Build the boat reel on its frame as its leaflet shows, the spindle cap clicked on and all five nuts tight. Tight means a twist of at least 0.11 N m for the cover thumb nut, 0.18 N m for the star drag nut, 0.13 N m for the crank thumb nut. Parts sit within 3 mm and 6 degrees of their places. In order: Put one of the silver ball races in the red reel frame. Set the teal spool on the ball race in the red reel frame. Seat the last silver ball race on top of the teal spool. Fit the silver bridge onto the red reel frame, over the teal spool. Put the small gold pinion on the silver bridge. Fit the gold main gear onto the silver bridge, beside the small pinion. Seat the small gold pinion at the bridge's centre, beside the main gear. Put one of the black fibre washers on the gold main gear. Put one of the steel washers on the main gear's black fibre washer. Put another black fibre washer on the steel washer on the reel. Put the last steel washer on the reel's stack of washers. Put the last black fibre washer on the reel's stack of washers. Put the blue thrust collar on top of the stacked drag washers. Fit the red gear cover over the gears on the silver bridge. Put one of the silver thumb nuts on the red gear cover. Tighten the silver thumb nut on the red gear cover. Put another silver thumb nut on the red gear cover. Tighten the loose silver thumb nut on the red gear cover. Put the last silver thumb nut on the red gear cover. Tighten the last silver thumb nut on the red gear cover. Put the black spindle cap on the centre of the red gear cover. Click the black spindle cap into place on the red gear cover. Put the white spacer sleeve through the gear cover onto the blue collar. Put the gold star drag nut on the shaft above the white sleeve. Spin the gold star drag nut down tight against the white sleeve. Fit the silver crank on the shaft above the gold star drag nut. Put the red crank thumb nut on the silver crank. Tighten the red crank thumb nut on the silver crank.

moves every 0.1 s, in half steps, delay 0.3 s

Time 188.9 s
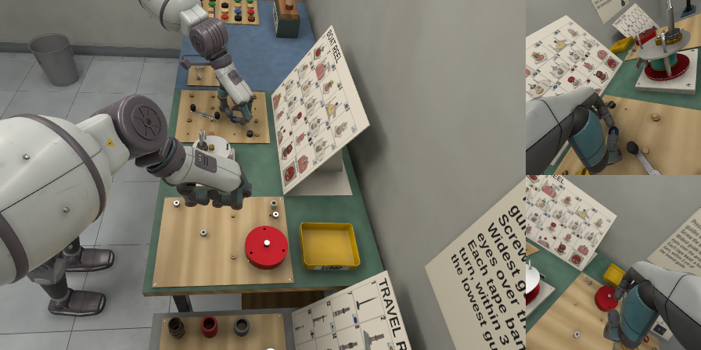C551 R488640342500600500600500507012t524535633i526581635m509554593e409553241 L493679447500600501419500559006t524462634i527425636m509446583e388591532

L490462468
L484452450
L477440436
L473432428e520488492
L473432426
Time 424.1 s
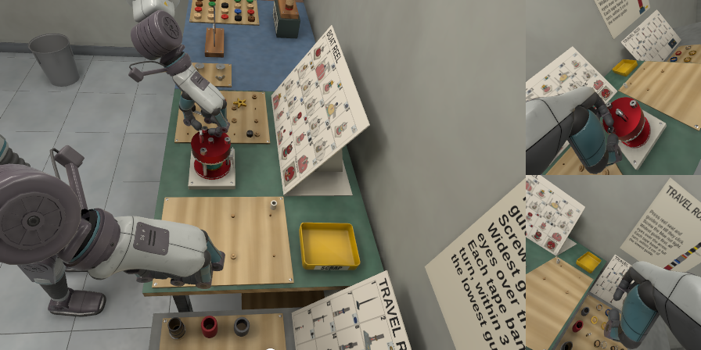C551 R479625299500600500600500507010t524537633i526579635m509555592e369544220 L475655407499600499403499524008t524462633i527422635m509446593e420553516

L496502498504396500500
L494502498504404500500t500497500i499501500e529558420
L496502498506440502500t500494500i500505500
L498502498506476502500
L500502500t500500499i500499500
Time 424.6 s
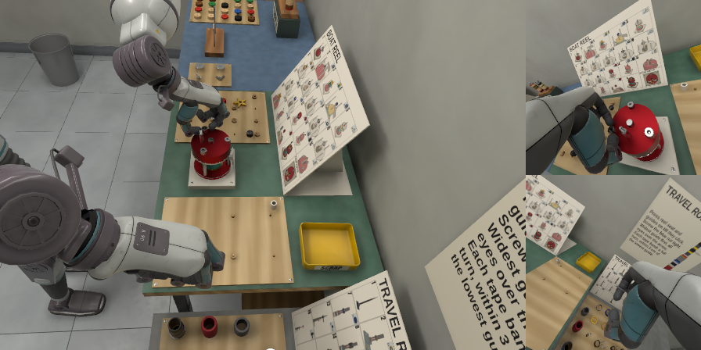C551 R479625299500600500600500507010t524537633i526579635m509555592e369543220 L475655407500600498424499435008t524462633i527422635m509446593e429569499

Lt501494497i501504497m500500498
Lt502486494i502512494m500501496
Lt503480490i503518490
Lt503481491m500500496
L504498498500508500500t503485493i502512494m500500496
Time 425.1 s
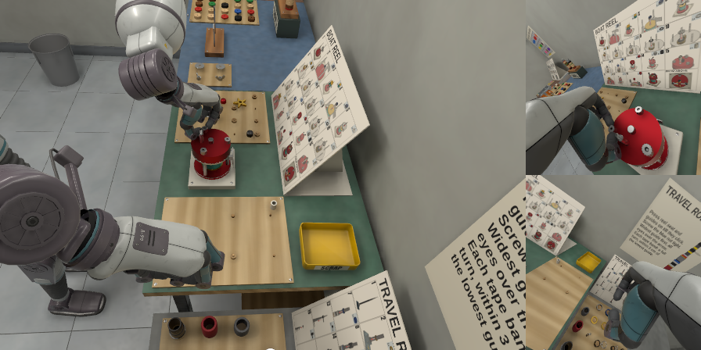C551 R479625299500600500600500507010t524537633i526579635m509555592e369544220 L474655407500600500444500417003t524459633i527425635m509446593e431573492

L506494498498542500500t504490497i501508498m500500496
L508494498500580500500t505493498i501506499m500500496e482448558
L508496498500600502500t505497499i500504499m500500496e477434570
L508498494500604502500t505498500i500502500e469436574
L506498492498604502500t504499500i500501500m500500496e463444574
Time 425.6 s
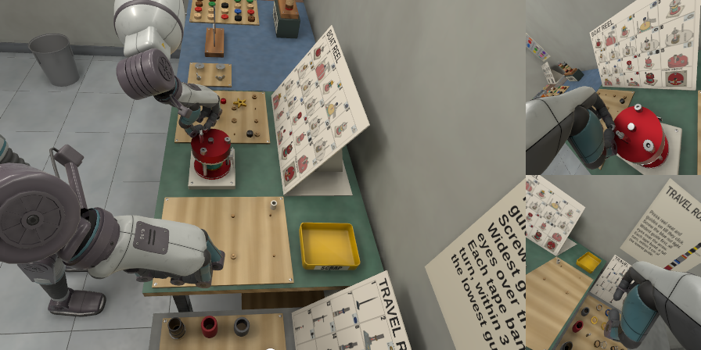C551 R479625299500600500600500507010t524537633i526579635m509555592e369544220 L474655408500600500434500424000t520450630i528432632m509446586e430572495

L504498492498602502500t504499500i500500501m499500496e461446568
L502500494500602502500t503497500i500501500m499499498e466442554
L504500496498596500500t503497500i500501500m500499501
L506500500498560500500t500498500i500501500m500500505
Lt499500500i500498500m500501506
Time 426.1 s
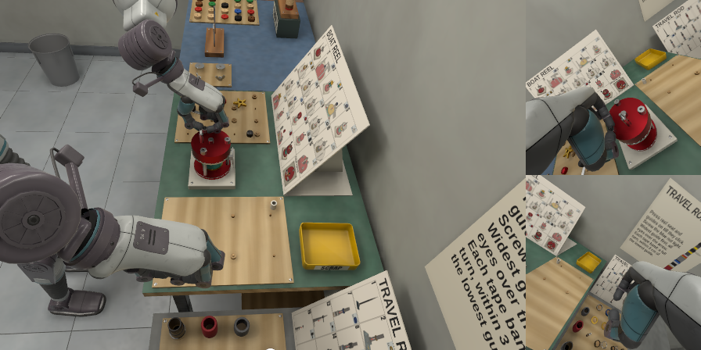C551 R479625299500600500600500507010t524537633i526579635m509555592e369544220 L475655407500600500400500507000t521456632i527429634m509446581e422556513

Lt499502500i499496500m500501506
Lt500504500i499494500m500500505
L506500506498500500500t501504500i499494501m500500505
Lm500500504
Li500498500m500500503
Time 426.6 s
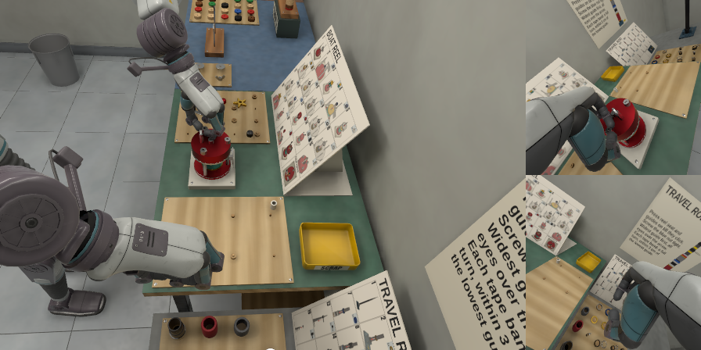C551 R479625298500600500600500507010t524537633i526579635m509555592e369543220 L475655406500600501414500550001t523458633i527428635m509446586e419548518

hold
hold
L500500500500492500500m500499501e504500496
L498502500502458502500e508526490
L496502502502420502500e516554474
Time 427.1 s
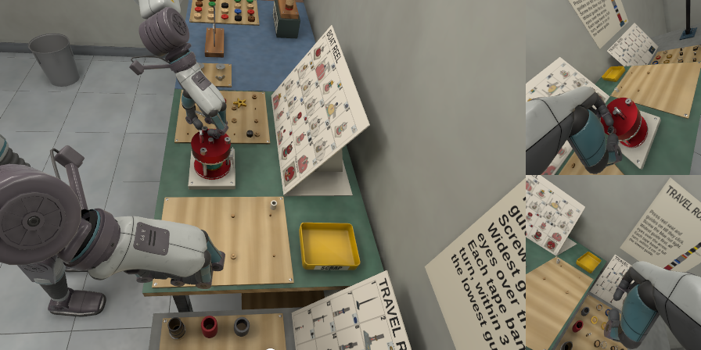C551 R479625299500600500600500507010t524537633i526579635m509555592e369543220 L476655407500600500414500551008t524462633i527422635m509446592e419548518

L494502500502402500500
L496502500502398498500e535560438
L496502498502396498500
L496502498504396500500e543556416
L496502498504398502500
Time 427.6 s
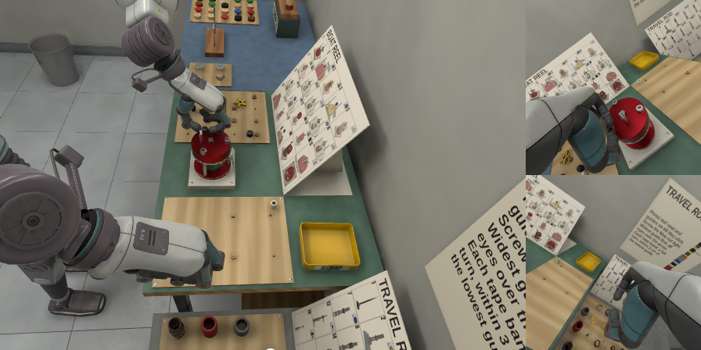C551 R479625299500600500600500507010t524537633i526579635m509555592e369544220 L475655407499600499400499496008t524462633i527422635m509445593e421557514

L496502498504404500500e529556418
L496502498506438500500t500496500i500503501
Lt500495500i500504501
hold
Lt500499500i500501500
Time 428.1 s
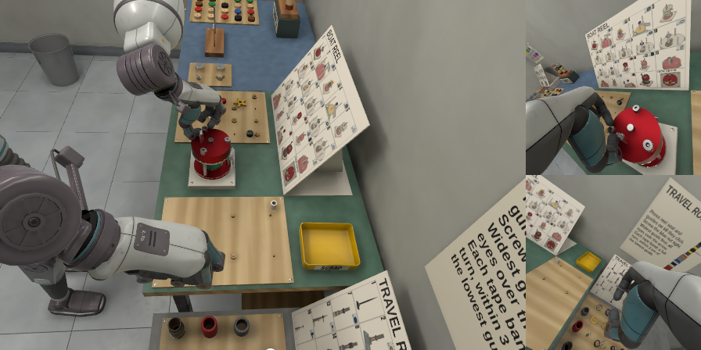C551 R479625299500600500600500507010t524537633i526579635m509555592e369544220 L474655407501600498440499420008t524462633i527422635m509445593e430572495

Lt501495497i501505497m500500499
Lt502487494i502512494m500501496
Lt503480490i504518490
Lt502483492i503516492m500500496
L504496498498522500500t502487494i500512494m500500496
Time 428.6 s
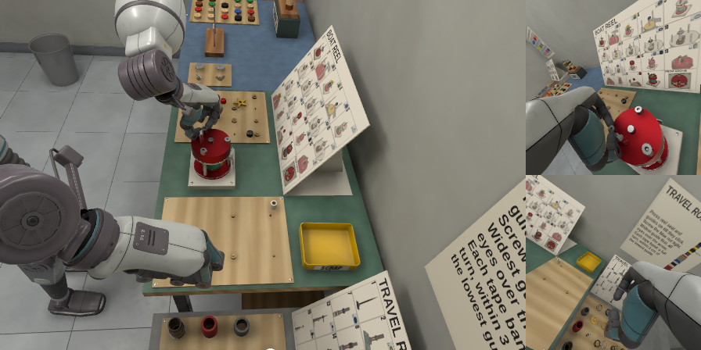C551 R479625299500600500600500507010t524537633i526579635m509555592e369543220 L474655407500600500444500417001t524458632i527427634m509445593e431574492

L506496500498562500500t503491496i496508497m500500496e488460546
L504496502500590502500t504493498i500507498m500500496
L502496504500600502500t504494499i501505499m500500496e469438580
L504498504498602502500t503495499i501503499m500500496
L504498502498604502500t502496499i500502499m500500496e457440580
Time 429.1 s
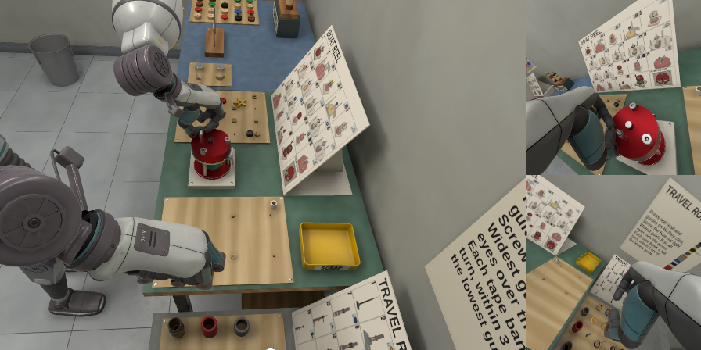C551 R479625298500600500600500507010t524537633i526579635m509555592e369544220 L475655407501600500422501437000t522454631i528432633m509446586e430571496

L504500504498604502500t502497499i499500500m500500497e459438570
L506500506496604500500t500498500m500499499e466434556
L506498508496580500500t499500501i500499501m500500503
L506498508496540500500t498500500i500499500m500501506
Lt499502500i500497500m500501507
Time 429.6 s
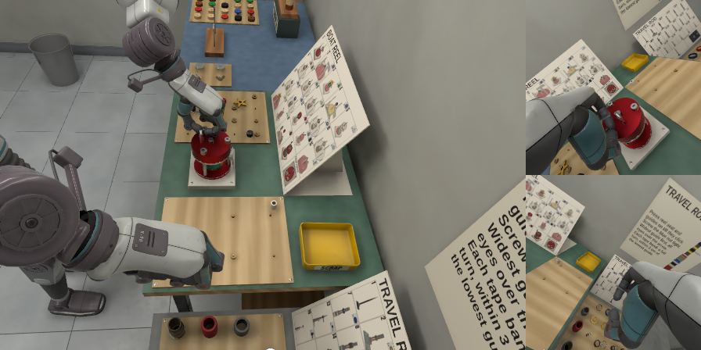C551 R479625298500600500600500507010t524537633i526579635m509555592e369544220 L475655406500600502403499526000t526455632i527431634m509445580e422555513

Lt499504500i499495500m499500506
Lt499505500i499493500m499500505
Li499494501m500500504
hold
Lm500500502
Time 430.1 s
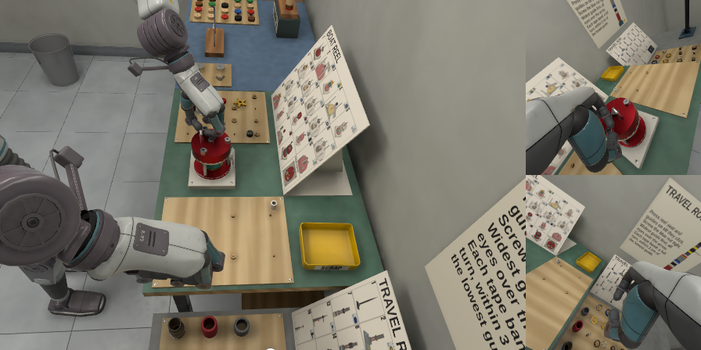C551 R479625299500600500600500507010t524537633i526579635m509555592e369544220 L475655406500600500414500551003t525459633i527426634m509446588e420548518

hold
hold
L498502502500458502500m500499501e504532492
L498502502500416502500
L496502500502398500500e526566454
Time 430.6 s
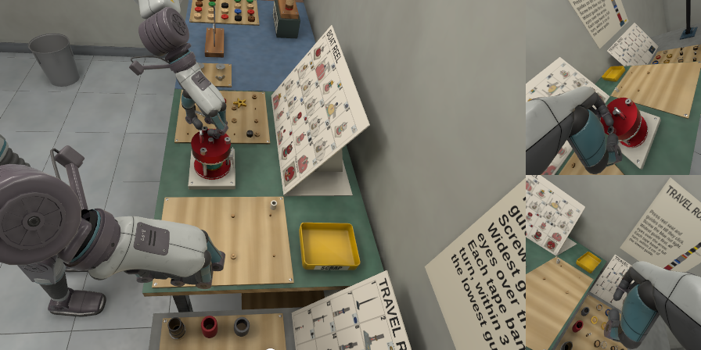C551 R479625299500600500600500507010t524537633i526579635m509555592e369544220 L476655407500600500414500550008t524462633i526422635m509446592e419548518

L496502500502398500500e537556436
L496502498504398498500
L494506498504396500500e543562416
L496502498504396500500
L496502498504404500500t500498501i499501501e529556418
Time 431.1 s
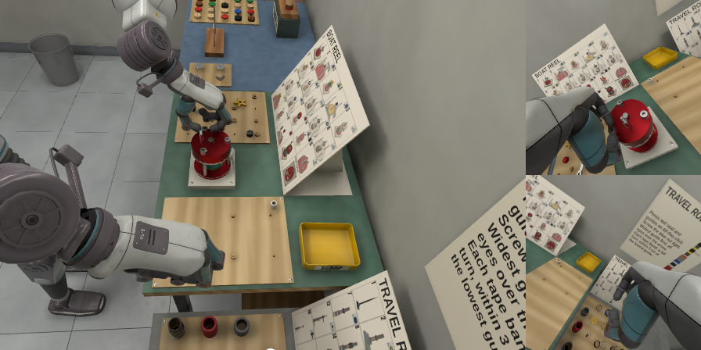C551 R479625299500600500600500507010t524537633i526579635m509555592e369543220 L475655407499600498403498477008t524462633i526422635m509445593e423560511

L496502498504440502500t500495500i500504500
L498502498504476502500
Lt500496500i500504500
Lt500500499i500501500
Lt501492496i501508496m500500497
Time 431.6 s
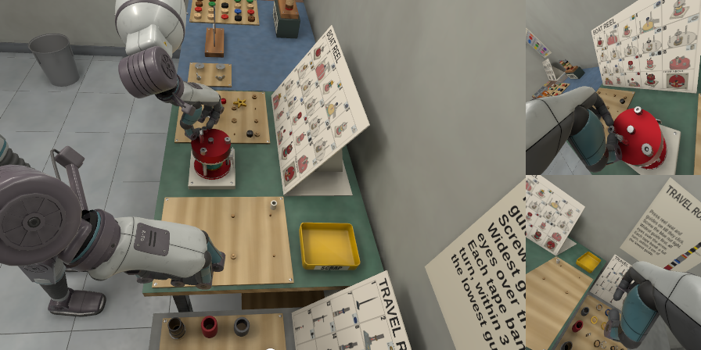C551 R479625299500600500600500507010t524537633i526579635m509555592e369544220 L474655407500600498443499418005t524460633i526424635m509445593e430574493

Lt502484492i503515492m500501496
Lt503482491i504517490
L502500500500508500500t503484493i503514492m500500496
L504500502500542500500t502488495i502511495m500500496
L506500502500578500500t502490496i501509496m500500496e484448556
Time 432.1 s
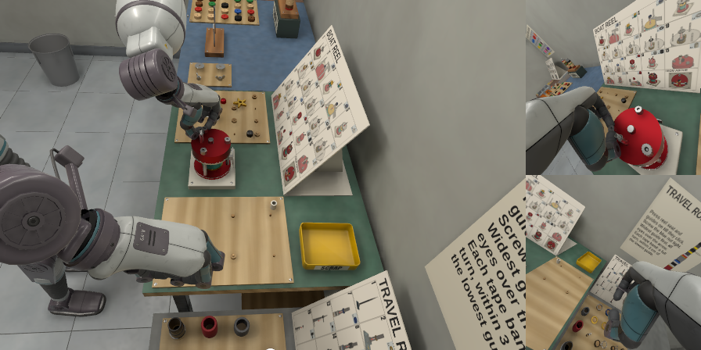C551 R479625299500600500600500507010t524537633i526579635m509555592e369544220 L474655407500600499444499417000t524456631i527429634m509445591e431575492

L506498502500598498500t502493498i500507498m500500496
L504498502498604500500t502495499i500504499m500500496e465438582
L504498502498604502500t502496499i501503499m500500496
L504498502498604502500t501497499i500502499m500500496e459440574
L504500502498604502500t501497500i500501500m500499497
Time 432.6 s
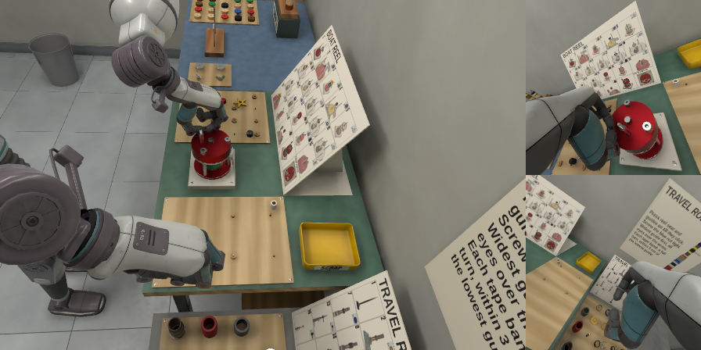C551 R479625299500600500600500507010t524537633i526579635m509555592e369544220 L475655407500600500413500452000t523455631i528431633m509446585e428567501

L504498502498596500500i500499500e474432540
L506498506498562500500t500499500i499498501m500500503
Lt499503500i499494501m499501508
Lt499506500i499493501m499501511
Li499493501m500501509
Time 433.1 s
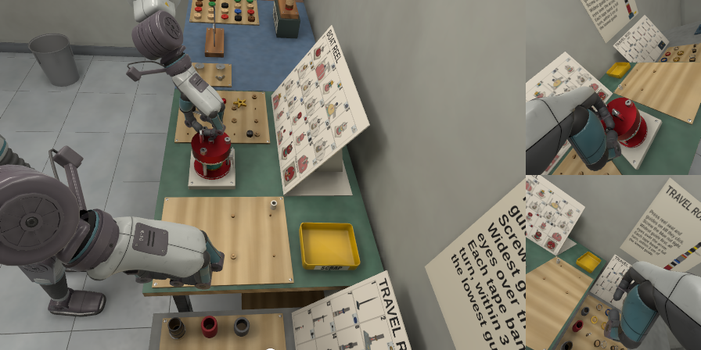C551 R478625299500600500600500507010t524537633i526579635m509555592e369544220 L475655406500600501411500546000t525455633i527430634m509445580e420551517

Lm500500506
hold
hold
L498502498500494500500
L496502500500460500500
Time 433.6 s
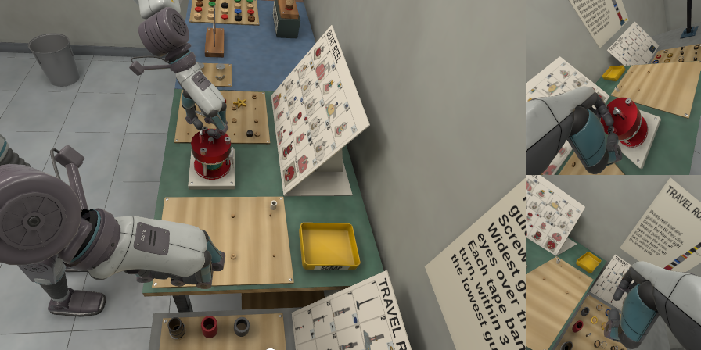C551 R479625299500600500600500507010t524537633i526579635m509555592e369543220 L476655407500600500413500550007t524462633i526422635m509446592e419548518

L496504500500420502500i500501500e512560478
L496504500500400500500e528562454
L496502500502398500500
L496502498504398500500e543558424
L496502498504396500500
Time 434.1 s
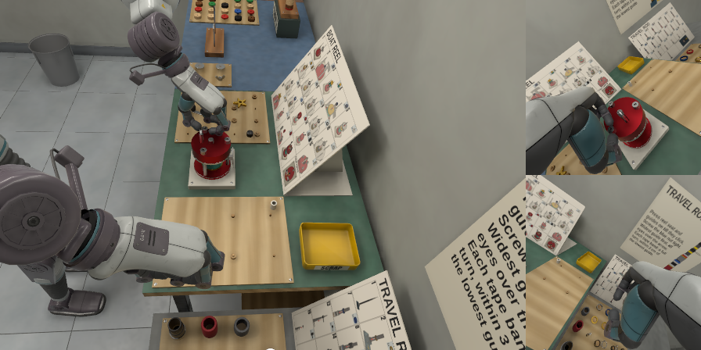C551 R479625299500600500600500507010t524537633i526579635m509555592e369543220 L475655407499600499401499514008t524462633i526422635m509446593e420555516

L496502498504396500500e539560412
L496502498504404500500t500499500i500501500
L496502496506440500500t500495500i500504500
Li500505500
L500502500502496500500
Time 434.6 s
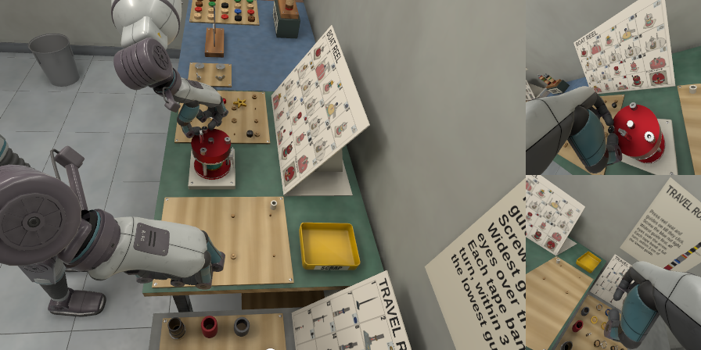C551 R479625299500600500600500507010t524537633i526579635m509555592e369544220 L474655407500600498430498429007t524462633i527422635m509446593e428570499

Lt500498499i500503499
Lt502490495i502510495m500500497
Lt501501500i500501500m500499500
Lt501498499i501503499m500500499
Lt502492497i502508496m500500497
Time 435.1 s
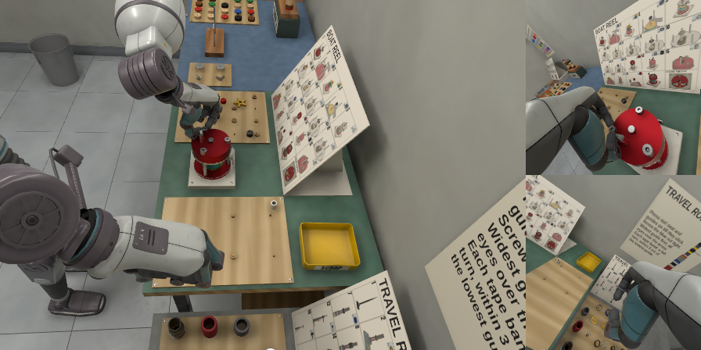C551 R479625299500600500600500507010t524537633i526579635m509555592e369544220 L474655407500600499444499417002t523459633i527426635m509446593e430576493

Lt502485494i502514493
L500500498502506502500t502488495i502512494m500500496
L504500500500542500500t501491497i501509497m500500496e496468528
L504500502500580500500t501494498i501506498m500500496
L504500504500598500500t501496499i501504498m500500496e473438576
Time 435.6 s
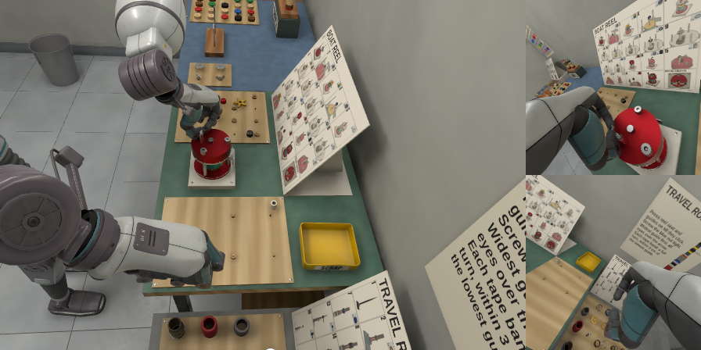C551 R479625299500600500600500507010t524537633i526579635m509555592e369544220 L474655407500600499444499417000t524455631i527430633m509445589e430576492

L504500504500602500500t502496500i501504498m500500496e465438580
L504500504500604500500t501497501i500503499m500500496
L504500502498604500500t501498501i500502500m500500496e457442574
L504500504498604500500i500501500m500500499
L504500506498596500500t500498500i500499500m500500501e474434544
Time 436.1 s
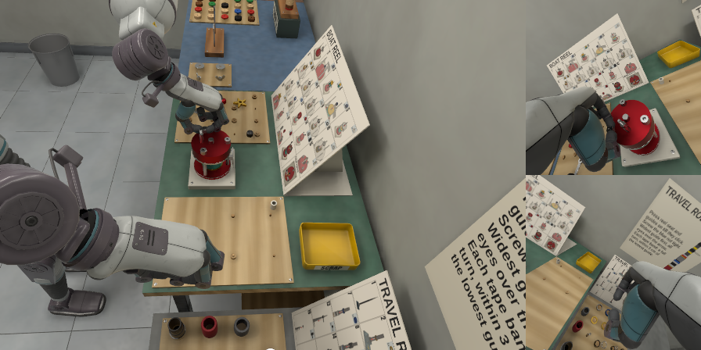C551 R479625299500600500600500507010t524537633i526579635m509555592e369544220 L475655407500600501402500478000t524456632i528430634m509445583e426564506

L506500508496562500500t499500500i500497500m500500504
Lt499503500i499494500m499500507
Lt499505500i499493500m499501509
L506498504500500500500i499493501m500500509
Li499496501
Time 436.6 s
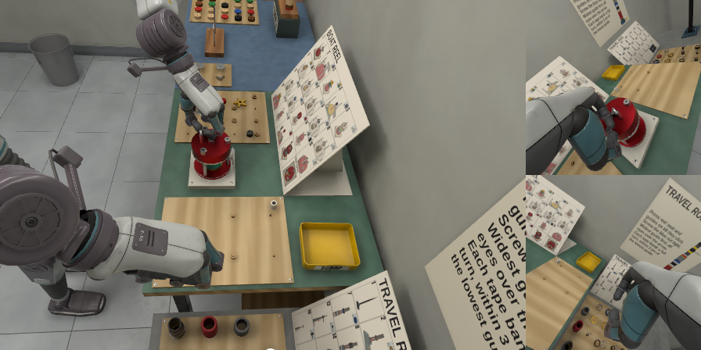C551 R478625299500600500600500507010t524537633i526579635m509555592e369544220 L475655406500600500413500550000t525457633i527429635m509445583e419550518

hold
hold
hold
hold
hold
hold
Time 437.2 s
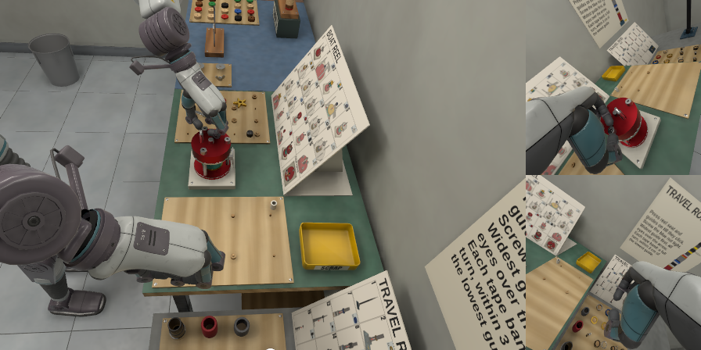C551 R479625299500600500600500507010t524537633i526579635m509555592e369544220 L476655407500600500413500550008t524462633i526422635m509445593e419549518

L498504502500458500500e502534492
L496504502500416500500
L494504500502400500500e526570456
L496502500502398500500e539558436
L496502498504398498500
L496504498504396500500e541560414
L496504498504396500500
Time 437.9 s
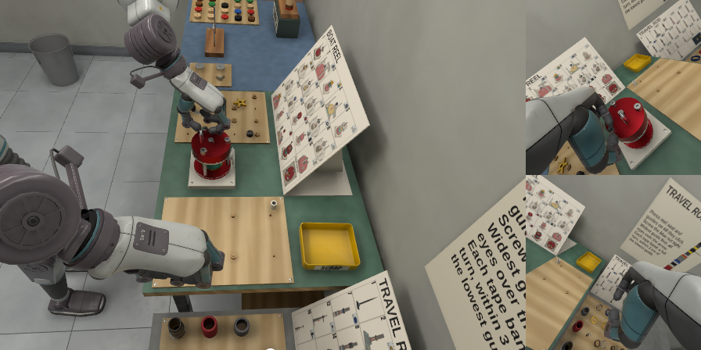C551 R479625299500600500600500507010t524537633i526579635m509555592e369544220 L475655407499600499400499505008t524462633i526422635m509445593e421559514

L496502498504404500500t500497500i500501500e529558418
L494504498506440502500t500494500i501505500
hold
Li500504501
Lt501496498i500504498m500500498
